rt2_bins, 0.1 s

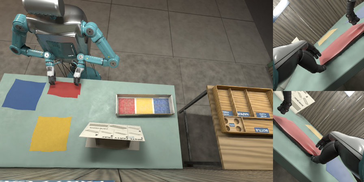R 335 -95 831, 46 5 -89, 88 10 46, 36, tips 15 21 124, 21 72 125, 4 72 125. L 332 105 836, 45 -5 -89, -89 9 -45, 37, tips 15 -20 125, 21 -72 125, 4 -72 125. Base. Camera 964 476 2076, -42 11 -90, 0 99 13

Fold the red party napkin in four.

0 128 128 128 128 128 128 161 128 128 128 128 128 128 128 128 128 128 128 128 128 128 128 159 128 128 128 128 128 128 128 128 128 128 128 128
